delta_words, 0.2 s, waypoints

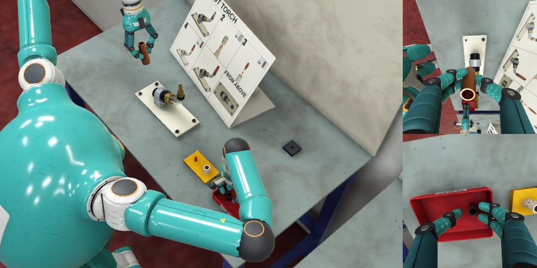R 118 1393 781, 0 100 0, -57 0 82, 29, tips 0 -23 145, 12 24 147, -12 22 146. L -158 1206 1189, 15 97 -21, 82 0 57, 13, tips 0 16 145, 12 -12 146, -12 -16 146. Base. Camera 2233, 2 81 58, 100 -2 0

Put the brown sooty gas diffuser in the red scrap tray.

R up 18 tipaway 0 close 1t500500500i500499500m500500501 L right 0 tipaway 0 close 13t500470484i500521490m500530484 B500500500
